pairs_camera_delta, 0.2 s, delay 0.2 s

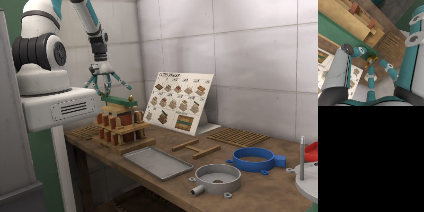R -252 -62 1338, 9 97 21, -36 -17 92, 47, tips 0 -32 147, 112 -37 129, 18 25 147, -18 25 146, -111 -36 131. Base. Camera 423, -9 -97 -21

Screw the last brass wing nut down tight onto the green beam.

position x=+0 y=+0 z=+0 rotation rx=+0.2 ry=+3.6 rz=+0.8 grip=-10 thumb thumb_x=+0 thumb_y=+5 thumb_z=+0 index index_x=+0 index_y=+0 index_z=+0 middle middle_x=-3 middle_y=-4 middle_z=+0 ring ring_x=+3 ring_y=-4 ring_z=+0 little little_x=+0 little_y=+0 little_z=-1 | base forward=+0 left=+0 turn_left=+0.0
